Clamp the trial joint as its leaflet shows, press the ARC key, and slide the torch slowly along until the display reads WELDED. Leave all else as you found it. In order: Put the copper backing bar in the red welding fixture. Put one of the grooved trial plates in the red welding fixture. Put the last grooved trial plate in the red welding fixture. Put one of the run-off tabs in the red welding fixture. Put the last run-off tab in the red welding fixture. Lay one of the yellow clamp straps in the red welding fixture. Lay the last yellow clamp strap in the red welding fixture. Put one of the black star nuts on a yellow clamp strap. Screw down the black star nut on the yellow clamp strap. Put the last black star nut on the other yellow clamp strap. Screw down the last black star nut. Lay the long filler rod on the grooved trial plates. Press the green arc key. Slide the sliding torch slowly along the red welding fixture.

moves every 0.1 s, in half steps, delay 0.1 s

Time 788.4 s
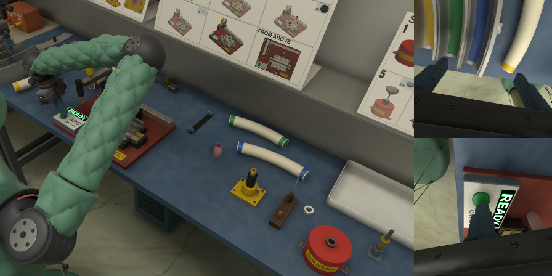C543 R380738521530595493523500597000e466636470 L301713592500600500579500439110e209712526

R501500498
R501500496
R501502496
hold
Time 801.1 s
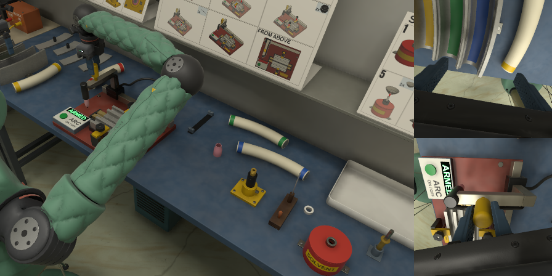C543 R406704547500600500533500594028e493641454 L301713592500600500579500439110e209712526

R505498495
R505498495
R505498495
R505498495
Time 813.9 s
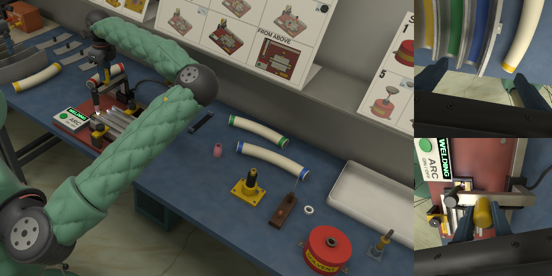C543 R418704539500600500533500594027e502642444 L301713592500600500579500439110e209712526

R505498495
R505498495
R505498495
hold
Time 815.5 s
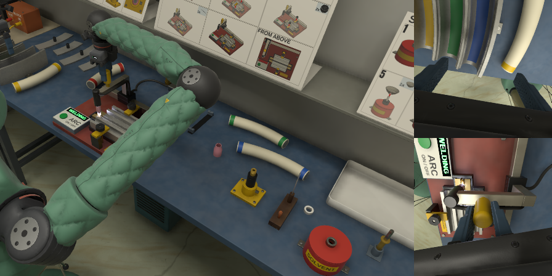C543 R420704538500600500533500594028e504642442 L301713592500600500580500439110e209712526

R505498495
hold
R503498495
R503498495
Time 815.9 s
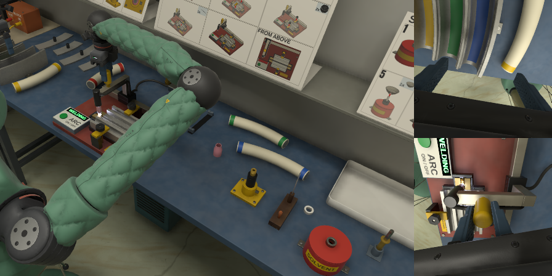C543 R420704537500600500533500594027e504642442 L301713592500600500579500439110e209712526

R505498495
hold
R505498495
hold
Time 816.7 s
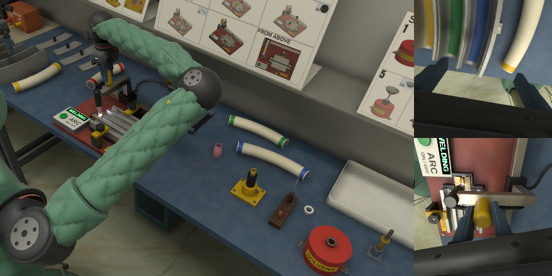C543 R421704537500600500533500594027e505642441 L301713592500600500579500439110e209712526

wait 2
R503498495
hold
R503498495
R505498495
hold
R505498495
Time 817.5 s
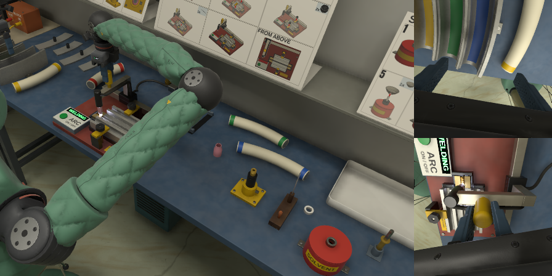C543 R421704537500600500533500594027e505642441 L301713592500600500579500439110e209712526

hold
R505498495
hold
R505498495
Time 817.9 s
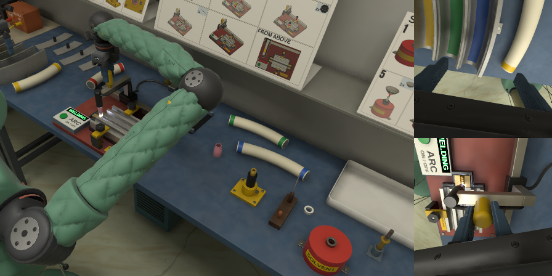C543 R422704536500600500533500594027e505642441 L301713592500600500580500439110e209712526

R505498495
R505498495
R505498495
R505498495
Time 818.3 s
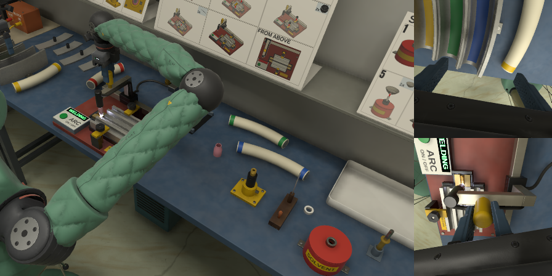C543 R422704536500600500533500594027e506642440 L301713592500600500579500439110e209712526

R505498495
hold
R503498495e494500507
R505498495e494500507
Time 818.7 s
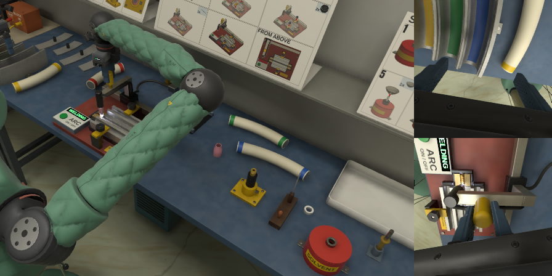C543 R422704536500600500533500594028e506642440 L301713592500600500579500439110e209712526

hold
R505498495
hold
R505498495
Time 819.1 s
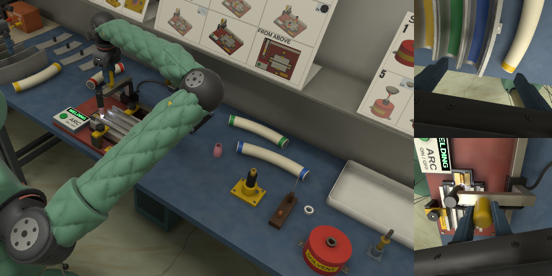C543 R423704536500600500533500594028e506642439 L301713592500600500579500439110e209712526

hold
R503498495
R503498495
R503498495
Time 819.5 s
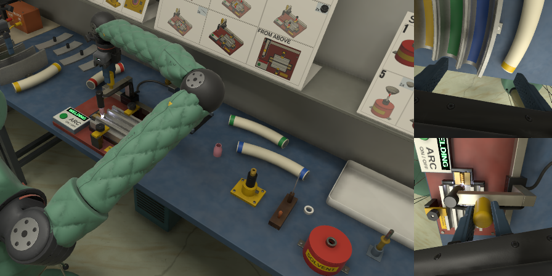C543 R423704535500600500533500594027e506642439 L301713592500600500579500439110e209712526

R503498495
R503498495
R505498495
hold
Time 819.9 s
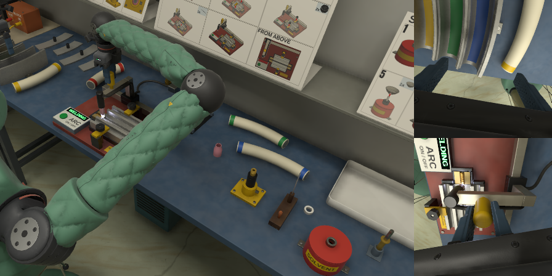C543 R424704535500600500533500594027e507642439 L301713592500600500579500439110e209712526

R503498495
R503498495
R503498495
R503498495
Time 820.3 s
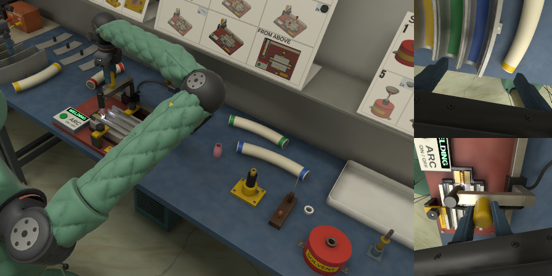C543 R424704535500600500533500594027e507642438 L301713592500600500579500439110e209712526

R505498495
hold
R505498495
hold
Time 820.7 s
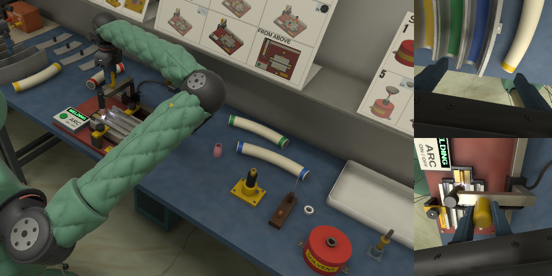C543 R424704534500600500533500594027e507642438 L301713592500600500580500439110e209712526

R505498495
hold
R505498495
hold
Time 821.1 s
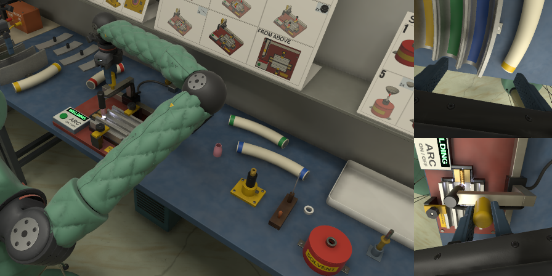C543 R425704534500600500533500594027e507642438 L301713592500600500579500439110e209712526

R505498495
hold
R505498495
hold
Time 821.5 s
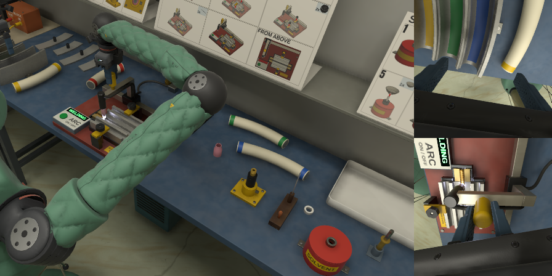C543 R425704534500600500533500594028e508642437 L301713592500600500580500439110e209712526

R505498495
hold
R505498495
hold
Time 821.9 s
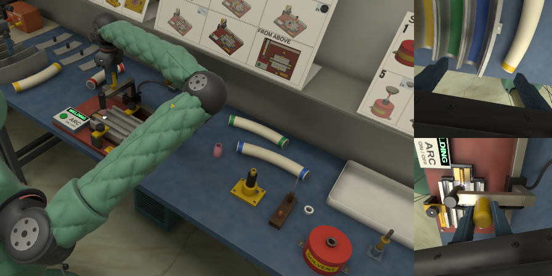C543 R426704534500600500533500594028e508642437 L301713592500600500579500439110e209712526

R505498495
R505498495
hold
R503498495
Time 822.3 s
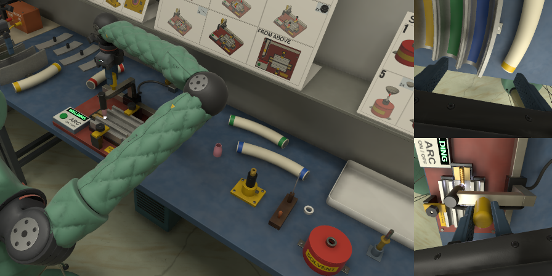C543 R426704533500600500533500594028e508642437 L301713592500600500579500439110e209712526

R505498495
hold
R505498495
hold
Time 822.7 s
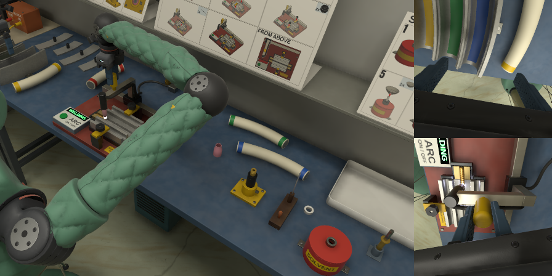C543 R426704533500600500533500594028e509642436 L301713592500600500579500439110e209712526

R503498495
R503498495
R505498495
hold
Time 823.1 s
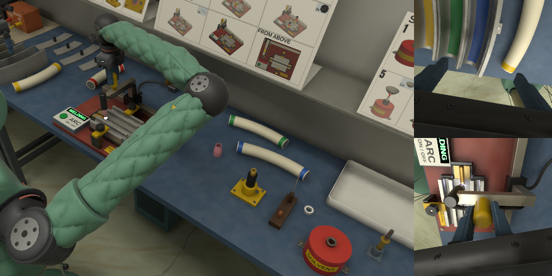C543 R427704533500600500533500594028e509643436 L301713592500600500579500439110e209712526

R503498495
R503498495
R503498495
R503498495
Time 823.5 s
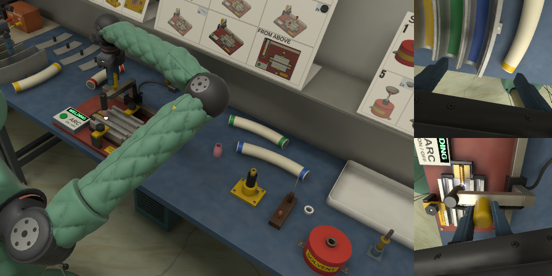C543 R427704533500600500533500594027e509643435 L301713592500600500579500439110e209712526

R505498495
hold
R505498495
hold
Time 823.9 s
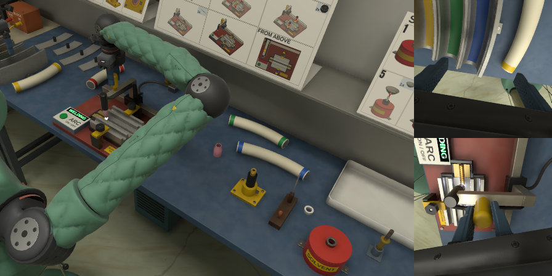C543 R428704532500600500533500594027e510643435 L301713592500600500580500439110e209712526

R503498495
R503498495
hold
hold
hold
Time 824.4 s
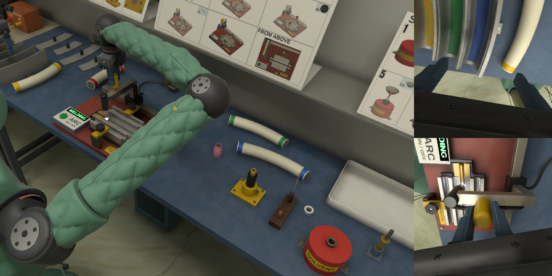C543 R428704532500600500533500594027e510643435 L301713592500600500579500439110e209712526

R503498495
hold
R505498495
hold
R505498495
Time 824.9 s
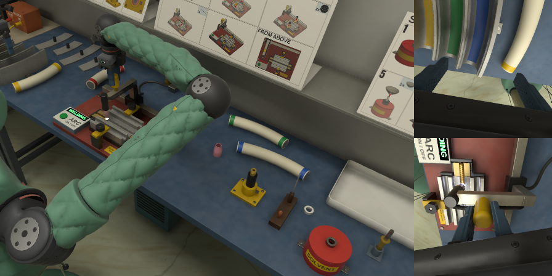C543 R428704532500600500533500594027e510643435 L301713592500600500579500439110e209712526

hold
R505498495
hold
R505498495
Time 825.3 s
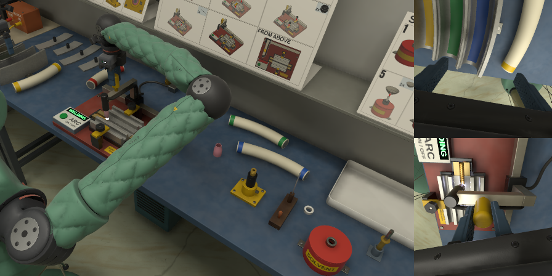C543 R429704532500600500533500594027e510643434 L301713592500600500580500439110e209712526

R505498495
hold
R505498495
hold
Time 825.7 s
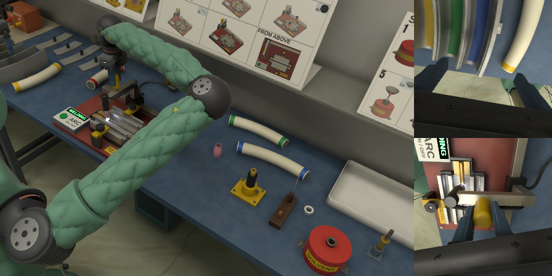C543 R429704531500600500533500594027e511643434 L301713592500600500579500439110e209712526

R505498495
R505498495
hold
R505498495
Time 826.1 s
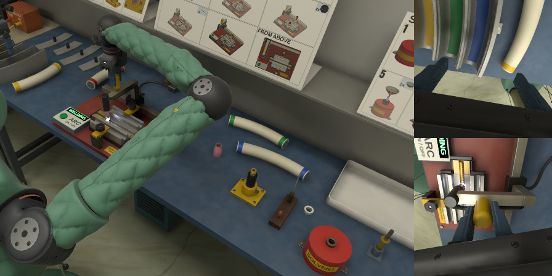C543 R429704531500600500533500594027e511643434 L301713592500600500579500439110e209712526

hold
R505498495
R505498495
hold
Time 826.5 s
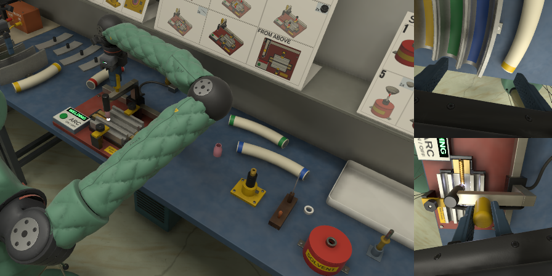C543 R430704531500600500533500594027e511643433 L301713592500600500579500439110e209712526

R505498495
hold
R505498495
hold
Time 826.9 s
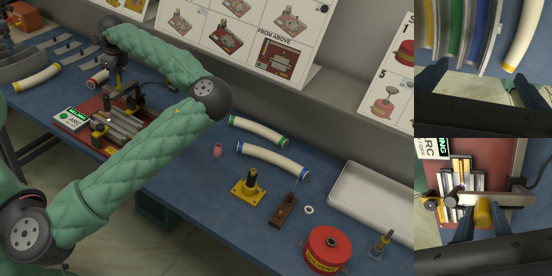C543 R430704531500600500533500594027e511643433 L301713592500600500580500439110e209712526

R503498495
R503498495
R505498495
hold
R505498495
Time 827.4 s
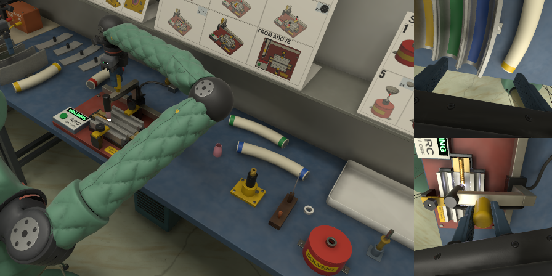C543 R431704530500600500533500594027e512643432 L301713592500600500579500439110e209712526

hold
R505498495
hold
R503498495
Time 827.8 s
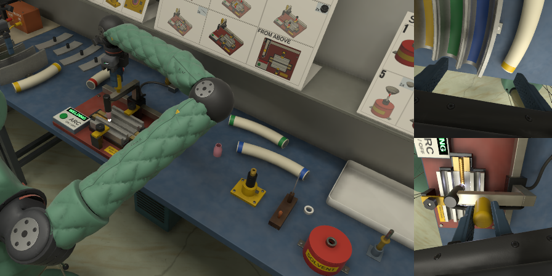C543 R431704530500600500533500594027e512644432 L301713592500600500580500439110e209712526

R503498495
R505498495
hold
R505498495
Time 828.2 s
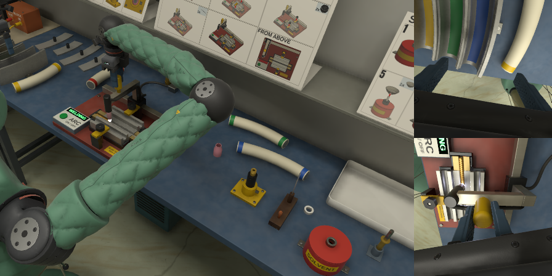C543 R431704530500600500533500594027e512644432 L301713592500600500579500439110e209712526

R505498495
hold
R505498495
hold
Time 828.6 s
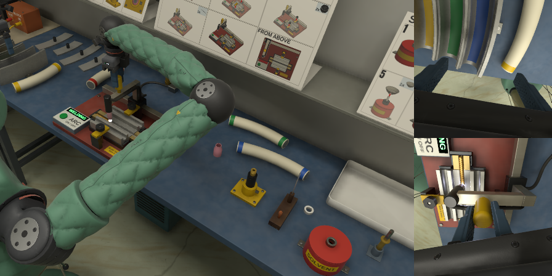C543 R432704530500600500533500594027e513644431 L301713592500600500580500439110e209712526

R505498495
R505498495e496498507
R505498495
R505498495
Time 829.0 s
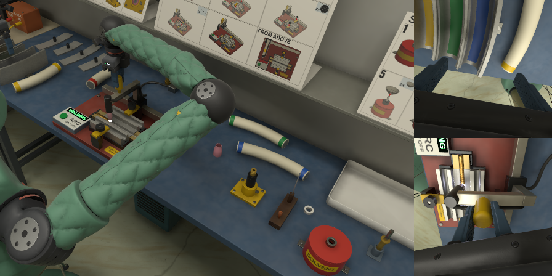C543 R432704529500600500533500594028e513643431 L301713592500600500580500439110e208712526

R505498495
R505498495
R505498495
hold
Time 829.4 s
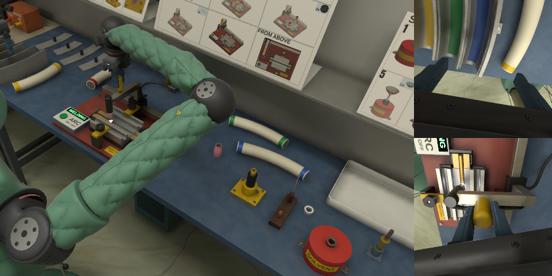C543 R433704529500600500533500594028e513643430 L301713592500600500580500439110e208712526

R505498495
hold
R505498495
R505498495
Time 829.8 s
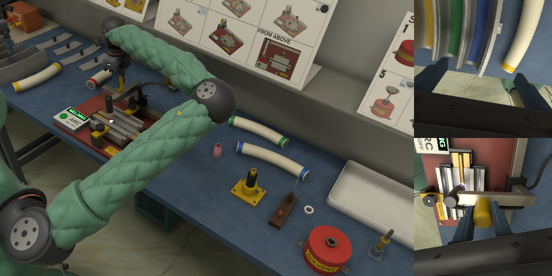C543 R433704529500600500533500594028e513643430 L301713592500600500579500439110e208712526

hold
R505498495
hold
R505498495
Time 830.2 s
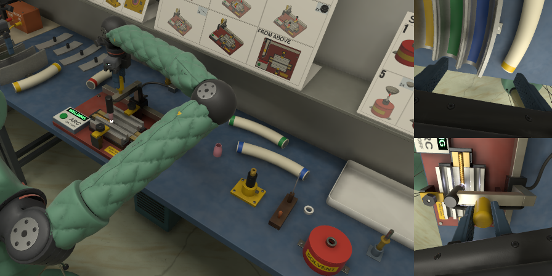C543 R433704528500600500533500594027e513643430 L301713592500600500579500439110e208712526

hold
R505498495
hold
R505498495
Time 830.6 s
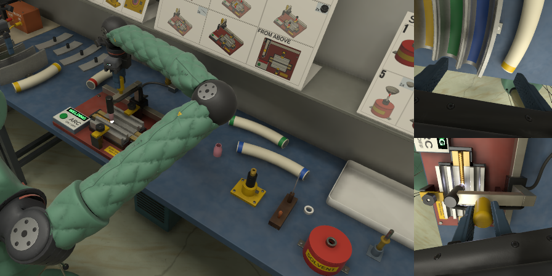C543 R434704528500600500533500594027e514643429 L301713592500600500579500439110e208712526

hold
R505498495
hold
R503498495
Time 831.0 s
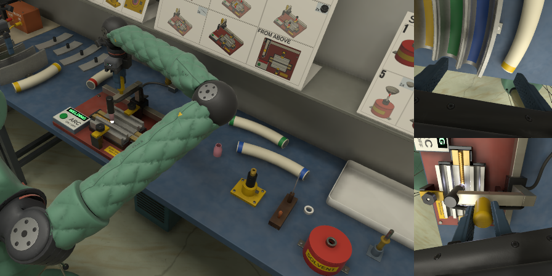C543 R434704528500600500533500594028e514643429 L301713592500600500579500439110e208712526

R503498495
R505498495
hold
R505498495
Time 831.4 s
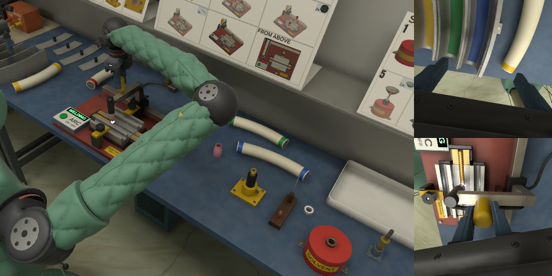C543 R435704528500600500533500594028e514644429 L301713592500600500579500439110e208712526

hold
R503498495
R503498495
hold
hold
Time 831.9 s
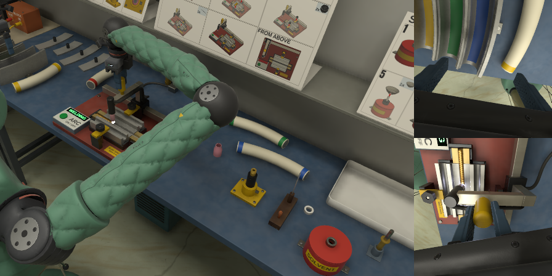C543 R435704527500600500533500594027e515644428 L301713592500600500579500439110e208712526

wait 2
R503498495
hold
R505498495
hold
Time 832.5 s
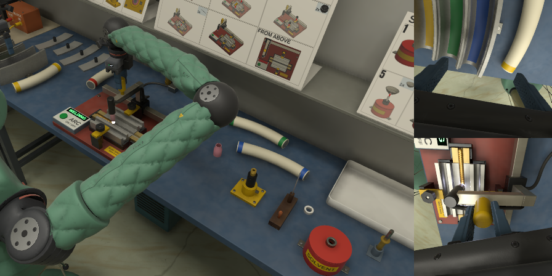C543 R435704527500600500533500594027e515644428 L301713592500600500579500439110e208712526

R505498495
hold
R505498495
R505498495
